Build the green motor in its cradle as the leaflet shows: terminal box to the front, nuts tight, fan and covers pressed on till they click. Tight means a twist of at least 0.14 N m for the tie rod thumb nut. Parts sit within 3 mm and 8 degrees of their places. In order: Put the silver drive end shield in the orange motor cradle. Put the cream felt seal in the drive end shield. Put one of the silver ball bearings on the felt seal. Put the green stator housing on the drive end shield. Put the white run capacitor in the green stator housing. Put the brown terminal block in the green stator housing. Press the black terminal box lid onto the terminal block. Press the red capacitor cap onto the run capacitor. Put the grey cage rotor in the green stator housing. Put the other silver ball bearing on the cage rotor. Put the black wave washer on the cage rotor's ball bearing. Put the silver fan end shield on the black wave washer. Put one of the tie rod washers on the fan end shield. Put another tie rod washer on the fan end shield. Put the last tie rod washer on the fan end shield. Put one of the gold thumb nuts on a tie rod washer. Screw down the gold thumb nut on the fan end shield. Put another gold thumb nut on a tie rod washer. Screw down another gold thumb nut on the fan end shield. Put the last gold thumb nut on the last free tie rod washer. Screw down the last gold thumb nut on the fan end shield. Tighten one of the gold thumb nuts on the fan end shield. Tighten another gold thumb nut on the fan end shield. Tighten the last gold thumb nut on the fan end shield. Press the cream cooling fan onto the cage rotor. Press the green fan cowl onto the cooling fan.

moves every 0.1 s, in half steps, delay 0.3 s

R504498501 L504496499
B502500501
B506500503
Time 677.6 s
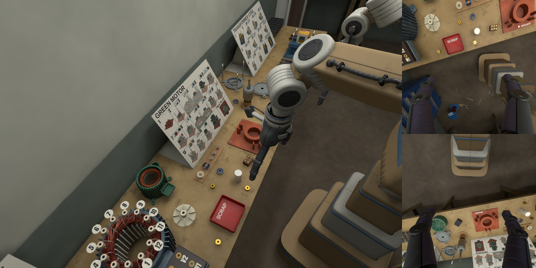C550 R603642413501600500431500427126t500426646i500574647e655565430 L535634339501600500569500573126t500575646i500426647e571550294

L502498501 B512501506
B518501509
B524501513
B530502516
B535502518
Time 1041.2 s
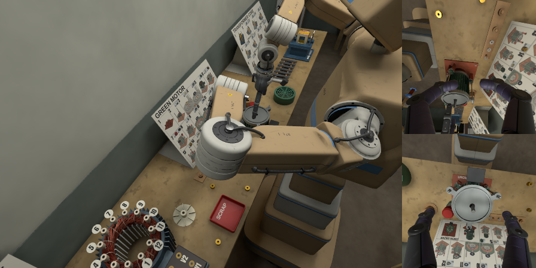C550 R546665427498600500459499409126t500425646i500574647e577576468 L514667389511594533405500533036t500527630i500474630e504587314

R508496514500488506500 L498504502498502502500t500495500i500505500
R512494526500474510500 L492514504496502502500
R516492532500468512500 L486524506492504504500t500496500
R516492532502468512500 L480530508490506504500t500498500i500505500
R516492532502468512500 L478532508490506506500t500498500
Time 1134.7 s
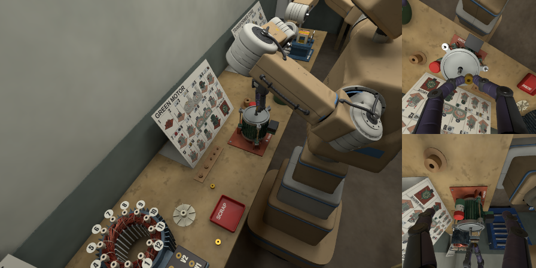C550 R563673461470584455583500444126t500425646i500574647e621595529 L544662420499600500505500400012t500514646i500486647e524574373

L539500535502480500500
L536502533502480500500
L530508528502484500500
L520512518502490500500
L510514506
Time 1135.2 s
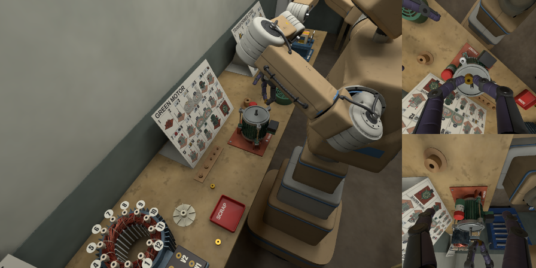C550 R563673461470584455583500444126t500425646i500574647e621595529 L555663430499600499525500403012t500514646i500486647e533576386

L504514500500498498500
L502510496
hold
L500498496502500502500
hold
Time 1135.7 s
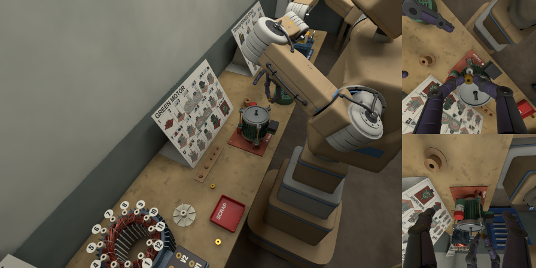C550 R563673461470584455583500444126t500425646i500574647e621595529 L558666434500600500532500405012t500514646i500486647e534579389

hold
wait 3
L500498494
hold
hold
hold
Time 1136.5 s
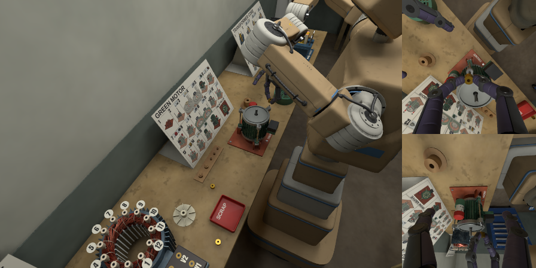C550 R563673461470584455583499444126t500425646i500574647e621595529 L558667434499600500532500405012t500514646i500486647e534579389

L502500496
L502506494
L500510494
L500512496
L500512496
L500510496
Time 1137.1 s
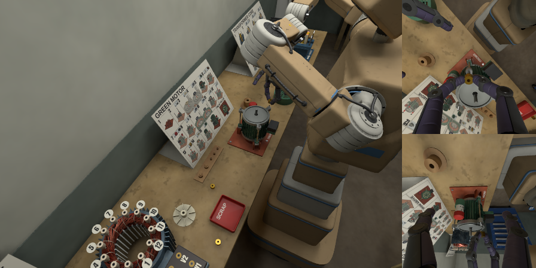C550 R563673461470584455583500444126t500425646i500574647e621595529 L558668433499600500532500405012t500514646i500486647e533580389

L500506496
L500504498
hold
hold
L502498496
